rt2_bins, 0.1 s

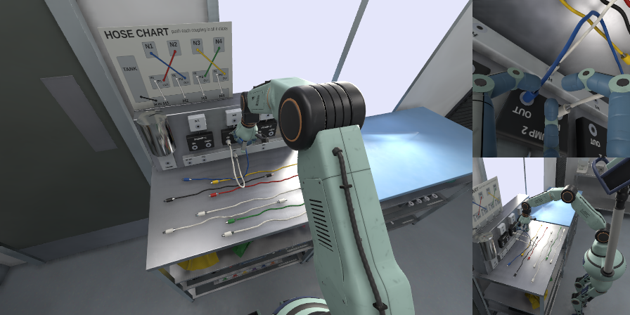R 642 -5 152, 23 3 -97, -13 99 0, 28, tips 0 -22 133, 19 11 133, -19 11 133. Base. Head -15 45. Camera 51 189 696, 68 -18 -71, -26 -97 0

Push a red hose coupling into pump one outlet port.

0 111 133 132 127 132 152 204 128 128 128 128 128 128 128 128 128 128 128 128 128 128
